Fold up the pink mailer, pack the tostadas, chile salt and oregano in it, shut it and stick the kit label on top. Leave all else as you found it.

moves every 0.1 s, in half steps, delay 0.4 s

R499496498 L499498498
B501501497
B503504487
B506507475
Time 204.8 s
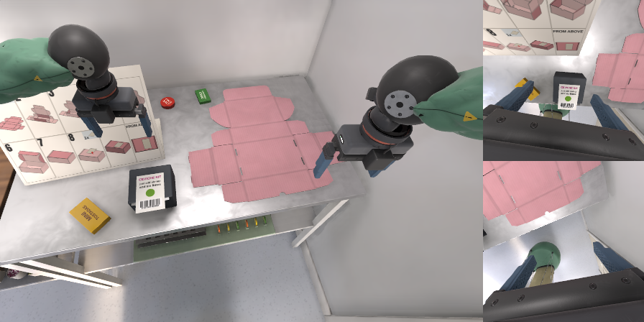C558 R557603310500600500600500505110e624494215 L431618344500600500600500505110e318575289

B509510463
B513513451
B515516441
B517518433
L497496497 B519519427
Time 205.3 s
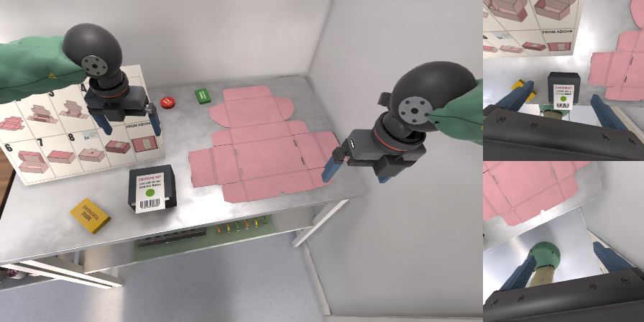C558 R563602306500600500600500500110e624494210 L438618346500600500600500500110e321575295

R497496495 B520521422
B520521421
B520521420
B520519425
B519519428
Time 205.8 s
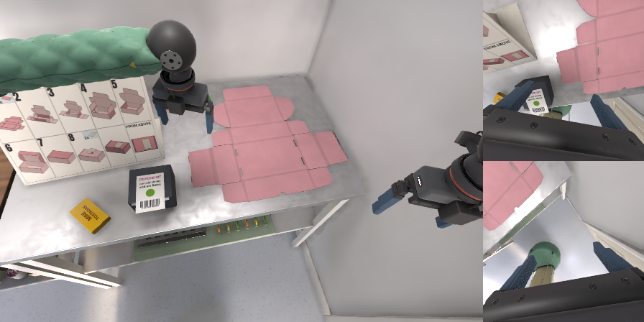C558 R585603284500600500597500477110e623494179 L473618352500600500597500476110e346575328

B516517438
B513514446
B511511457
B508508470
B504505482
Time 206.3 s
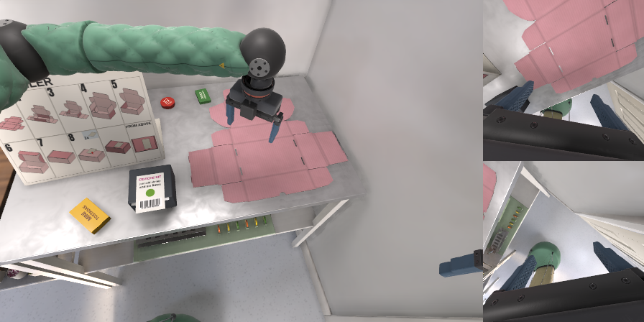C558 R602603256500600501588501453110e611494141 L511618350500600500588500453110e385575360

hold
hold
hold
hold
hold
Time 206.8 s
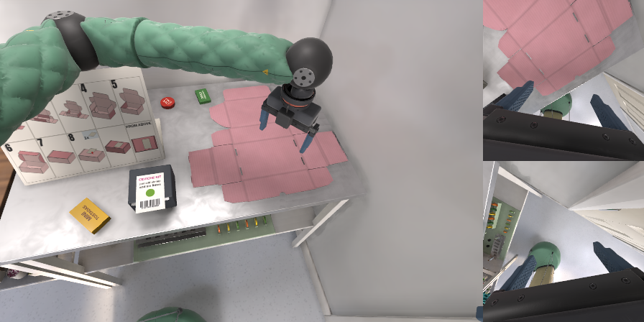C558 R609603238500600500581501441110e601494123 L532618344500600500581500441110e408575372

R498494500 L498496500 B500500500
R496486499e508490518 L496486499e509492498
R496472499e508474518 L496472499e509478498
R496456499e508460518 L496456499e509466498
R495446497e506454516 L496448499e511458498
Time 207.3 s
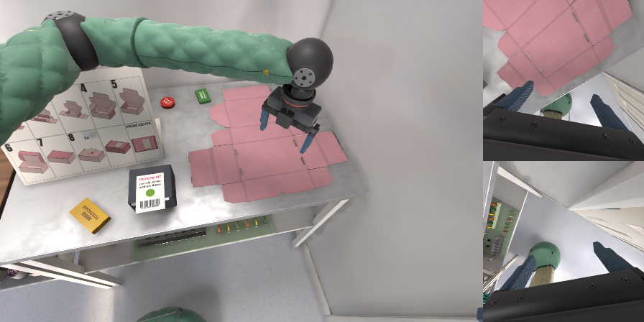C558 R609603238500600500581500441110e601494123 L531618344500600500581500441110e409575372

R495442497e505454515 L496442499e511454498
R496446499e506454516 L496446499e511458498
R498450500e508456518 L498452500e511460498
R498452500e508456518 L498456500e511460498
R498454500e508456518 L498456500e511460498
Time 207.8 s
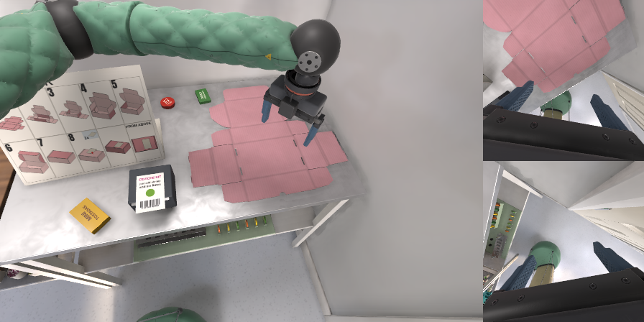C558 R608593238500600500581500441110e601487122 L531609344500600500581500441110e409568372

R496452499e506454518 L496452499e511460498
R497456497e508458518 L496456499e511464498
R497452497e508456518 L496454499e511462498
R497452497e508454518 L496454499e511460498
R496454499e507454520 L496454499e511460498
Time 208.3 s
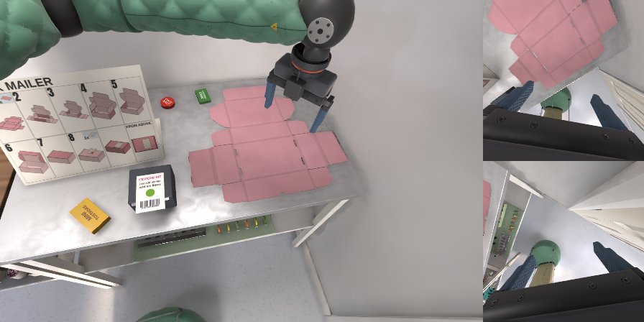C558 R609581239500600500581500441110e601475122 L532596344500600500581500441110e409556372

R496460499e509458521 L496460499e511464498
R496468499e511462523 L496468499e511468497
R496482499e511476523 L496482499
R496492499
hold
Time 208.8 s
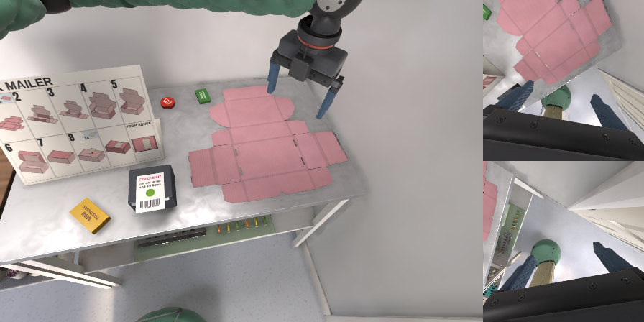C558 R609570238500600500581500441110e601464122 L531585344500600500581500441110e409545372

hold
hold
R481502504510514509497 L494500501491482504496
R464510512520530521493 L489504502481464510493
R455516518527544531500 L485510501471448518500
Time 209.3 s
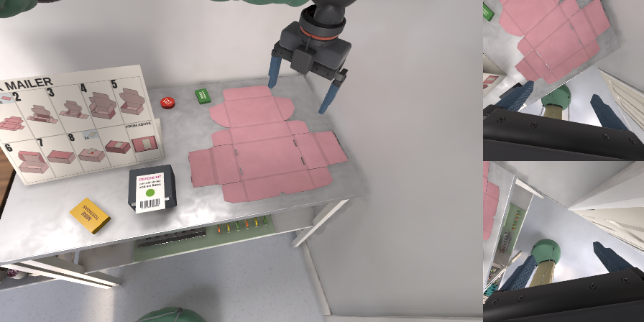C558 R609567238500600500581500441110e601459123 L531583344500600500581500441110e408540372

R451516523530554538497 L484512498464436522491
R455514526531560542500 L484512496461430526500
R463506524529558542497e507602444 L485510494464432528497
R471502520529558544500e499590446 L485506494464432530500
R479500520528558546496e492540465 L485504492464430530496
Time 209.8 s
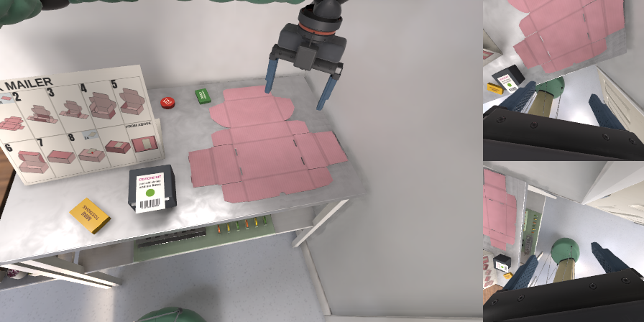C558 R602570242485597517563522425100e603468115 L530584344493598483594501467100e409543372

R490496516528558546500e488518474 L489498495466432531500
R500498516526556545497e491532471 L488498497465434533497
R507502514526554547500e495558470 L493496496465436535500
R515506514523554549497 L497494497467436535497
R519510517522554553500 L501494496467436535500
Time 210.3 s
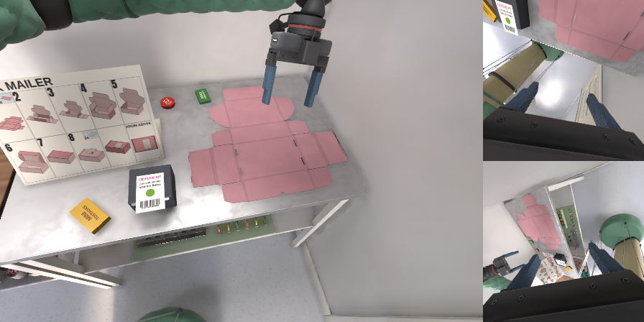C558 R595573248467579553502556417093e602489100 L527587343492584447594525525093e405552370

R518516519522550553496 L500496500467436535496
R511518523518546552500 L500496502467438535500e466514498
R506518528515542551500 L498496501469442534500
R499518529512534546497 L497496503475450529497
R498516526507526539500 L500496502478458522500
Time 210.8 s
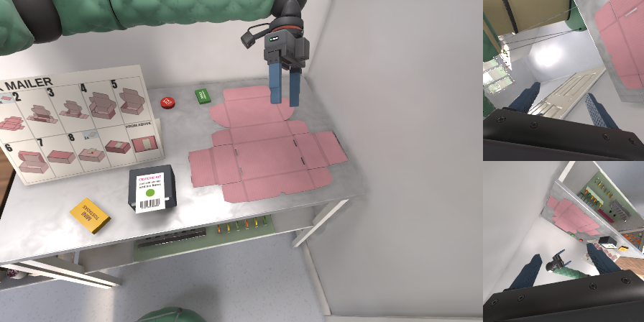C558 R599575253472550582439557445083e599497091 L527586342508563423554562556083e397558369

R496516524504520536500 L501498502481464518500
R494516523504518534500 L500500502481468518500
R492516525502520533497 L500500502481468518497
R487518528502520535500 L500498500481466520507
R482518533501518539500 L500500502479464520500
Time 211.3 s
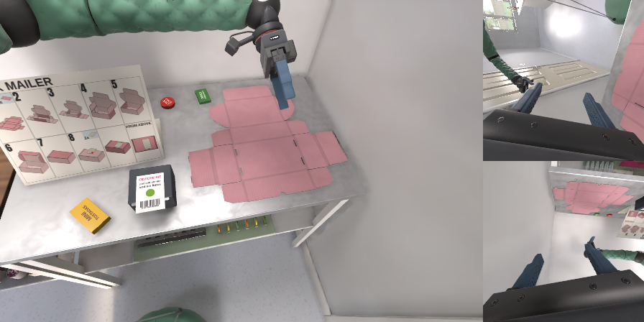C558 R601580261483532593408528474080e601515091 L527586343531548418508585553080e385561369

R481520537500520543496 L499502504476460521497
R478526548496524552500 L501504506469450526500
R475532560493528562497e510622552 L501504506464442530490
R471532571490528568500e510630562 L500506508457438533500
R469534571486526569497e506628571 L498506510455438532500
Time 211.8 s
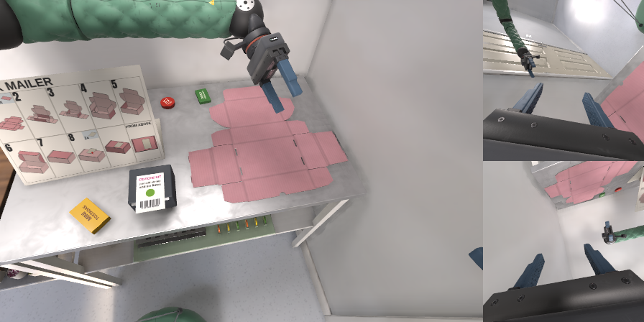C558 R599584269488528595401499488077e604528096 L528587344546541421481591537077e377562368

R467532570482524568500e504618579 L496506509454440530500
R463534569480524567496e498616584 L495504511452440528497
R463536567478526567500e495610589 L495504513450440527507
R464536565476528566497e489610596 L490506514449440525496
R467534562473526561500e487600598 L488506514450444521500
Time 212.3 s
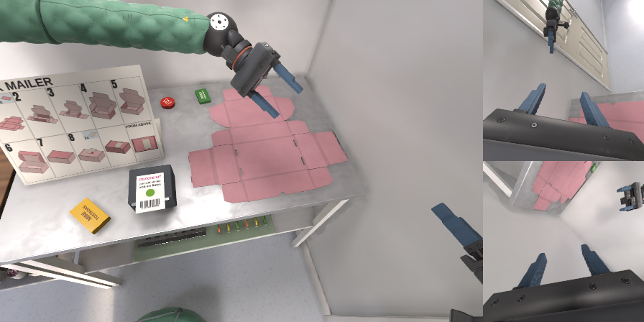C558 R593594287494533594420442515067e606556108 L529589346574532442448583481067e363560366

R469534558474526557497e484588599 L488508514450448519493
R470532555473526551500e483576597 L488508516453452517500
R473532551475524545500 L488508516455456516500
R476530550473524543496 L486512517457456514496
R478534556470530548500 L483518519453450515500
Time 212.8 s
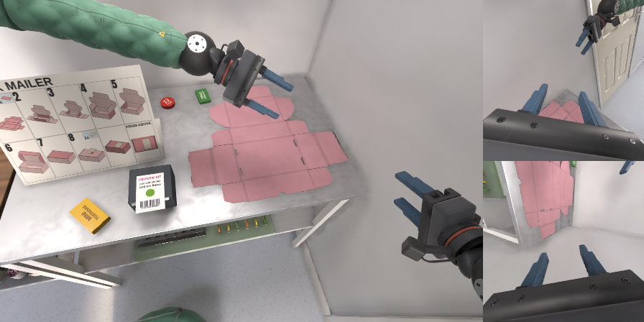C558 R585603303492547588466416542060e603584129 L528591349590530469457553427060e354547367

R476538566465534551497 L480524524447446516497
R476544574461538550500 L475532525443442515500
R477544579460540546497 L471542528445440516497
R480544582462542540500 L469550526447442516500
R483544587460542538496 L465556527446440518497
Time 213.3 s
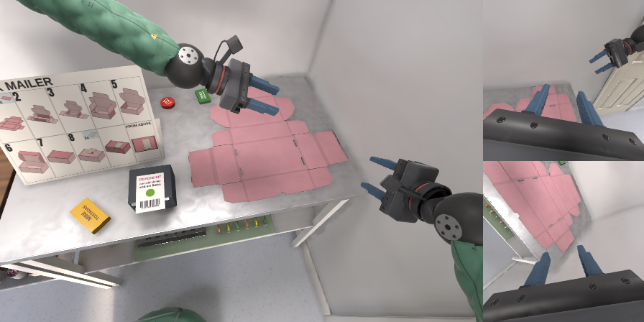C558 R578614319486565574522429567050e598600152 L524596354593536498496506400050e358523371

R489546588461542532500 L461566526450442519500e537492507
R492546593464542528497e474504592 L457574525454440522496e541502508
R495548599466542523500e448502650 L453582524459440525500e535524506
R501546605467540519497 L447592522462442528497e539530507
R496546610470536513500 L443594525466444531500e534536506
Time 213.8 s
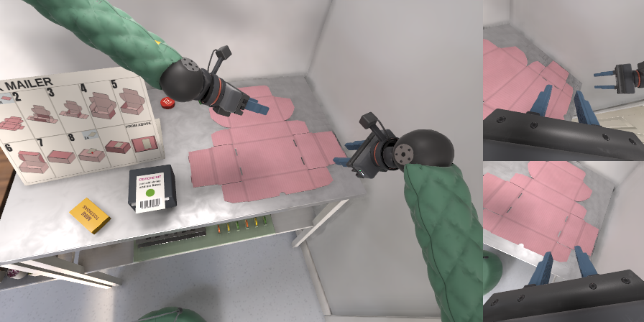C558 R573626342480582553568472568043e590610185 L516609362581554524549462421044e363517372

R505548608476534507496 L436594526469444536497e538540505
R506550612481530504500 L428594526472446541500e550526506
R510550611485528501497 L423586529478448542496e552518506
R512550604489522495500 L420574534481452543500e536536503
R512544595492518492500 L420560532483458543500e531538501
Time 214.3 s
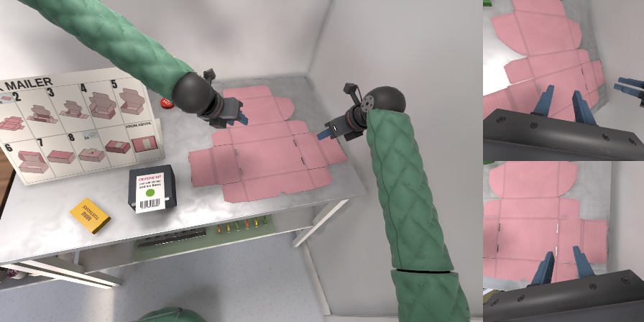C558 R572640369480592534590504543033e577609221 L502633370549580535587459474034e369522373

R509522556496510491500 L450528521491474529500
R504508517 L480508506
hold
hold
hold
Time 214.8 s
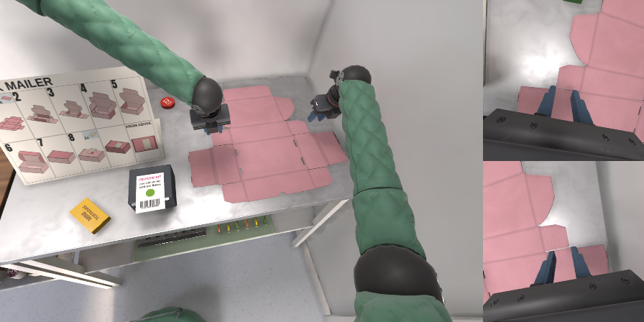C558 R573653398487596525597507522030e561596254 L482653378502596528598492520030e375530374

hold
R501522502 L498524501
R503546503498500500500 L498548501498500500500
R504560501492500498500 L499560498492500498500
R502552500488500497500 L501554496488502497500e523538497
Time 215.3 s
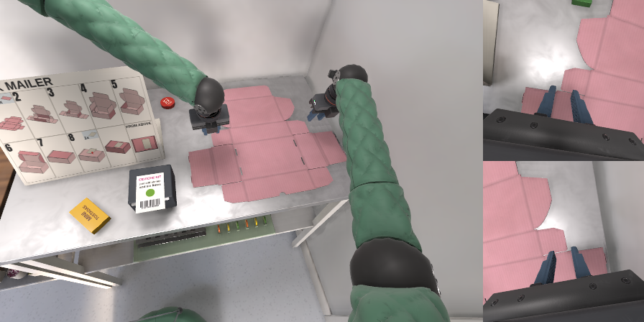C558 R574653398489596526597505522030e560595257 L482653378499596528598495522030e377530374

R501540496 L499546494490502498500e525530498
R499528494496500499500 L501532496
R500520490 L501520494
R498512489 L502514492
R503506480 L502508482
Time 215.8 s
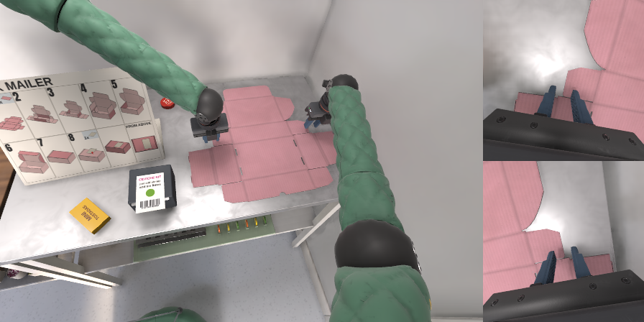C558 R574666400490597520597506522030e554592264 L481666379500597522598495521030e378537373

R504508466 L504508468
R503508451 L503508453
R504508441500502500500 L501508443e523514499
R498508438 L497510437e521516499
R495508437 L492510440e513516499
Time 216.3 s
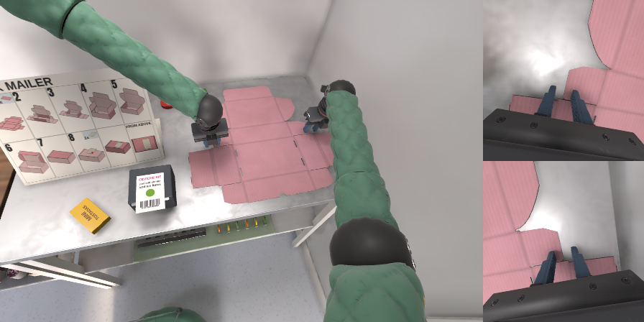C558 R575670398490598520597505522030e552592265 L482670377501597522597494521030e380540373

R492506447 L487508443498502501500e511516498
R494506455 L488508454
R494498474 L493500470
R497486489500500500503 L497488487
R488460507508500502500 L505458524501500502500
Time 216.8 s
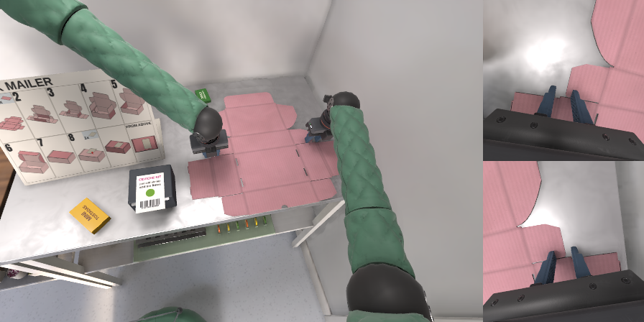C558 R574670386490597521598505521030e560603249 L482670366501597523598494521030e381541373

R477438519516500502513e500490508 L513430559507500504510e505460505
R455442526520500503500e492498508 L524436590503498503500e515460506
R438462528522500503512 L532466608496500501517e524478504
R422480533522500503500 L540482623490500500500e536494503
R417486538522502501512 L543484628490500500508e543502502
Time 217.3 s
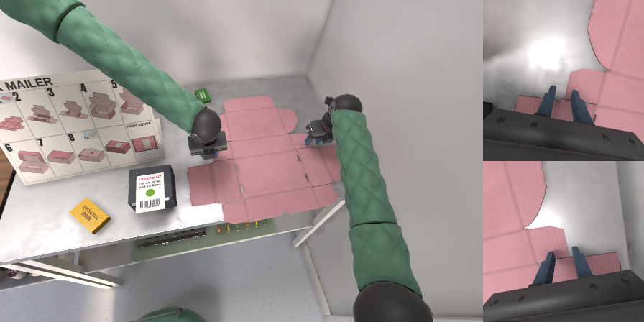C558 R572665382490597524598505521042e563607242 L481665365500597524598495520030e380540373

R413490537522502501500 L544486624490500500500e553512500
R413492537522500503512 L544486624490500500508e562522498
R420492541522500503500 L545490622490500500500e573532495
R419500544522500501511 L545498620488500499509e584548491
R421504547522500501500 L548508618488502499500e602562485
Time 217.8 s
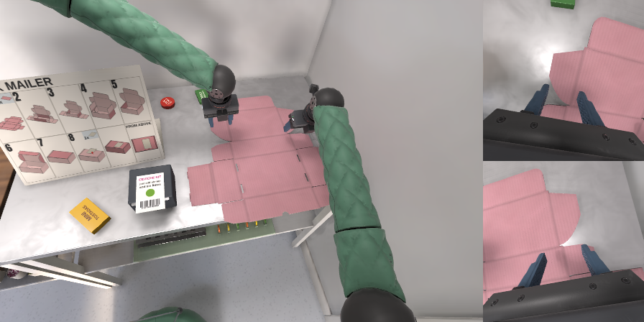C558 R556658390488591540598503521067e559612240 L489658392500598519598496521055e384533374

R422508551520500503508 L550512617488502499507e619576477
R435510546518502502500 L544516599490500500500e628580471
R441514539514500501500 L538522583492500500500
R451520533510500500500 L534530557496500501500
R458528529508500500500 L528544529
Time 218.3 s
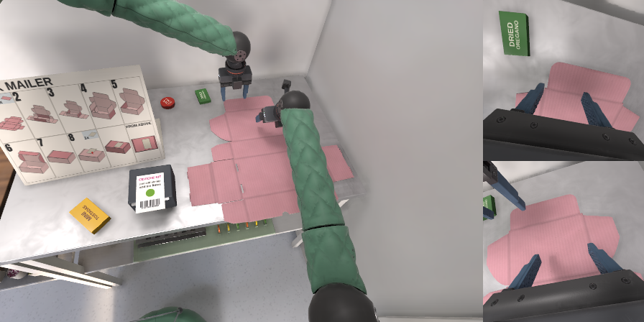C558 R532659403486580558598501521098e547618243 L502658428500600506598499520079e400539373

R473532516 L515544506500500500500
R486528505 L503532497
R499520498 L498518493
R501518496 L498512491
R501518496
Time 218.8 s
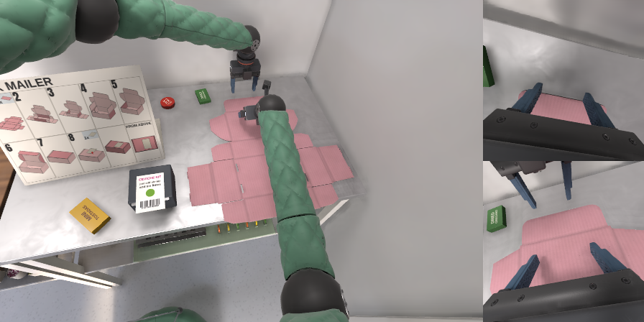C558 R519664412486574565598500521098e535619249 L510666446500600500598500521079e425555366

L499504494
hold
hold
R503524497 L504502484500508500500
R503528497 L508502475500516500500
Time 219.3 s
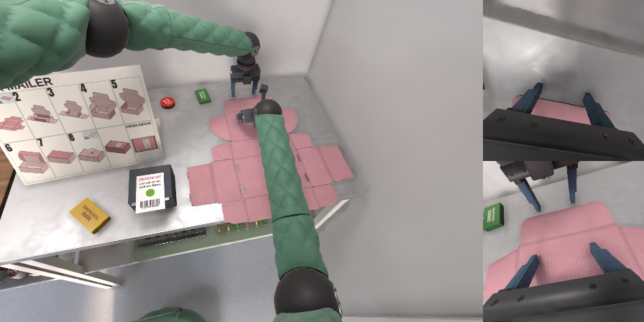C558 R518668413486573567598500521098e533620250 L511671446500600500598500520079e430560363

R503530497 L509502471500516500500
L508502477500512498500
L507500481500508492500
L506496483499506487500e490506498
L504496482497504485500e486506499
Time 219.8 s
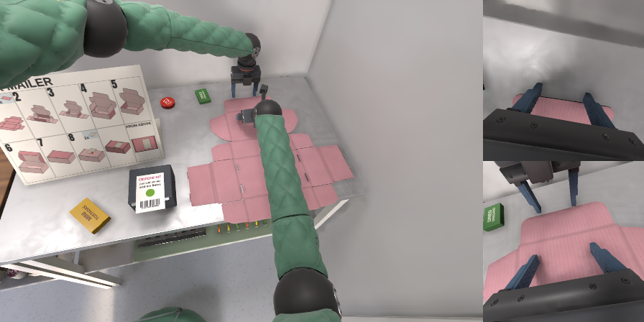C558 R518668413486573567598500521098e532620250 L511671444500600500599500514079e429560363

L505494481497502485500
L505496479498494489500
L506498475497484495500
R503530497 L505500479496480501500
L504500484495480505500
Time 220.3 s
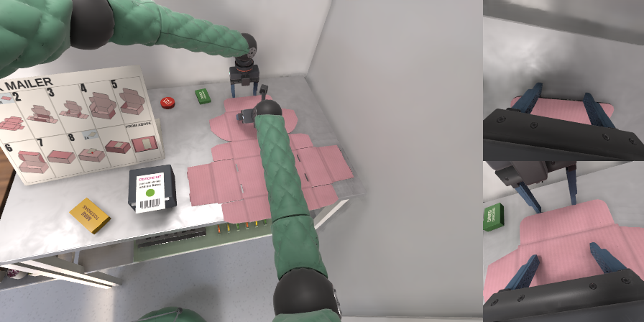C558 R518668413486573567598500521098e532619250 L511670444508600503599492513079e423558366

L504498484493484511500
L506492483492492517500
L507484479492500515500
L509478478494504509500
L508476475495504503500
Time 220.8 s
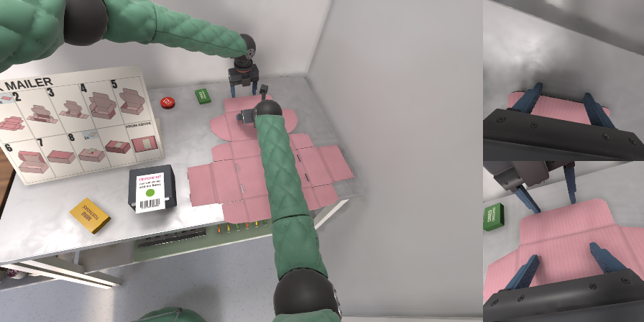C558 R518668413485573567598500521098e533620250 L511670443507600504596492527079e420556367

L510476476496504499500
L516476475497502497500
L525476473497502497500
L527472465e519492496
L523472456499500498500
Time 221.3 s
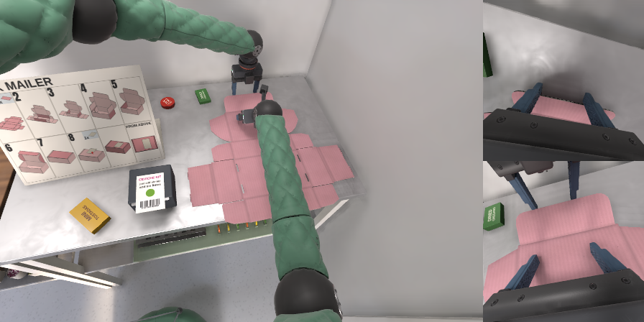C558 R518668413485573567598500522098e533620250 L511666441498600501598501522079e425555366

L518476449
L517482445
L514490442
L513496439
L511502445
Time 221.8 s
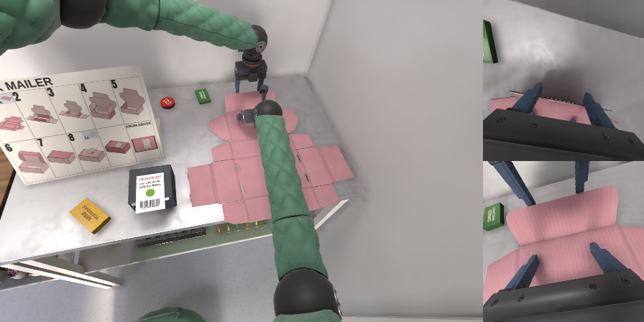C558 R518668413485573567598500521098e533620250 L515659435500600501598500521079e422549368

L508504457
L502494492
R503526495 L493478529498502500500e520504494
R510508484 L488466542499510498500
R520488468 L488460534501522496500
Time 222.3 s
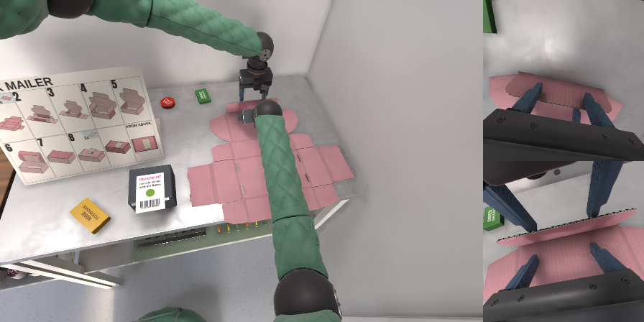C558 R518668413485573567598500521098e533620250 L519658422500600501598500521079e417545370

R533468440500500500500 L486464515504546491500
R539454417504500501493 L485466501507570487500e470502505
R545462400508500502500 L481478491510586484500e464510504
R543478397510500502488 L484488488514592485500e467518500
R548492394512500503500 L484498490518596484500e467526500
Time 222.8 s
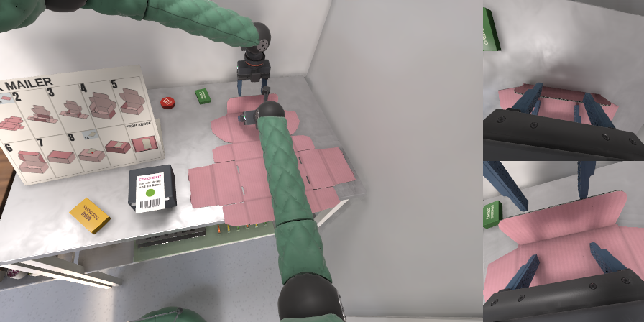C558 R519668411486573566598500521098e535621247 L517654428501600500599499514079e415543371

R550496395512498503494 L485502492520594484500e466528498
R549496397512498503500 L487504495520590486500e472528497
R548496396512500503495 L487508493521582489500e478530497
R548500392512500503500 L489516493521570491500e485534494
R544500395514500503500 L491524494516550492500e499536494
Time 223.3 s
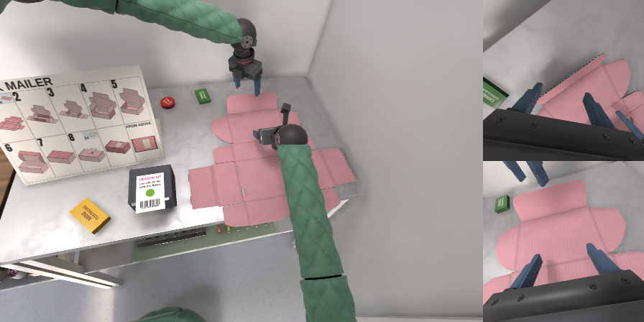C558 R532661385485568572598500521080e547631221 L513649427518598505575489434079e400541373

R539518396518500504500 L496540493510528494500
R530534410519500505500 L499546494505510497500
R517536446 L501540494
R507528481506500501500 L499530496
R500524498 L499516498
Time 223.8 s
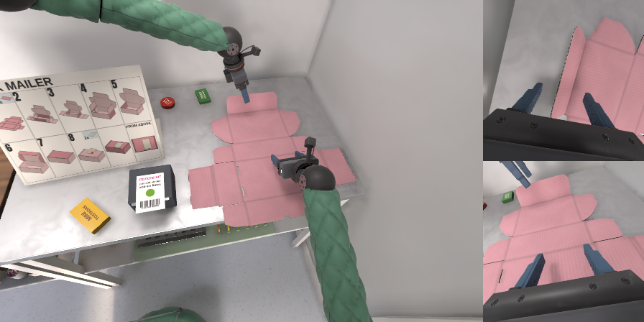C558 R545661358483559579598500521075e558636191 L510655426530595506522499403079e390545373

R498520500
R499518498
L501496496
R499518496
hold
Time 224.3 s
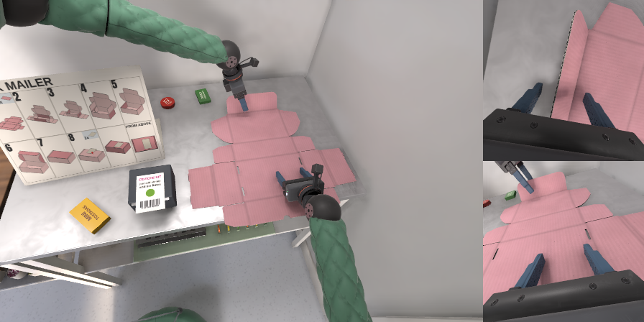C558 R548668349482552584598500521075e559637176 L510663426531595506521500402079e392551371

hold
hold
L501494496
L501492494
hold
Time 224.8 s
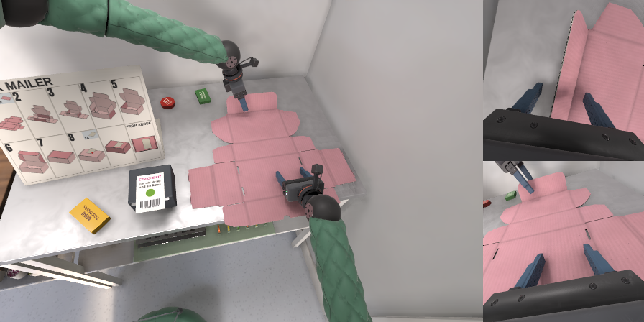C558 R548668349482551584598500521075e559637177 L510663426531595507521500402079e392551371

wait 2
R499520496 L508500483500502502461
R499522496 L515502471500502502460
L515500473500502500460
R499524496 L506498483
L502498490
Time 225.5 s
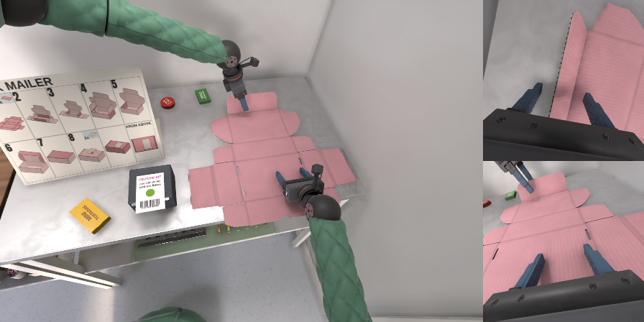C558 R548668349482551584598500521075e559637177 L510662425531595507521500402079e392551371

hold
L501498496500500500460
L501500496500500500460
L501498496500500500461
hold
